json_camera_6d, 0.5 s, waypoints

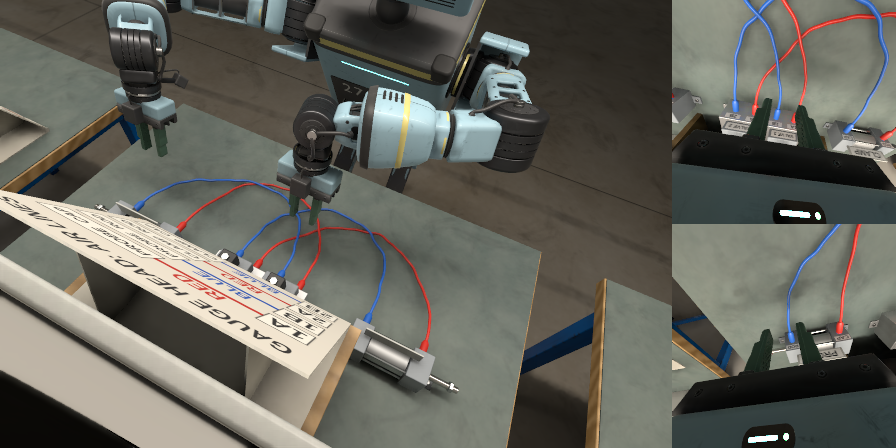R -405 -172 807, -17 71 68, 90 40 -19, 34. L -65 -20 734, -17 70 69, 89 41 -19, 34. Base. Camera 739, 8 -56 -82
{"right": {"position": [-0.405, -0.172, 0.807], "rotation": [0.410, -0.577, 0.707, 0.896, 0.401, -0.192], "gripper": 0.034}, "left": {"position": [-0.065, -0.020, 0.734], "rotation": [0.414, -0.586, 0.696, 0.894, 0.406, -0.190], "gripper": 0.034}, "base": [0.000, 0.000, 0.000]}

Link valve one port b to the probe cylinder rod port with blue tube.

{"right": {"position": [-0.395, -0.193, 0.806], "rotation": [0.411, -0.581, 0.703, 0.896, 0.401, -0.192], "gripper": 0.034}, "left": {"position": [-0.056, -0.041, 0.733], "rotation": [0.416, -0.589, 0.692, 0.893, 0.407, -0.191], "gripper": 0.034}, "base": [0.000, 0.000, 0.000]}
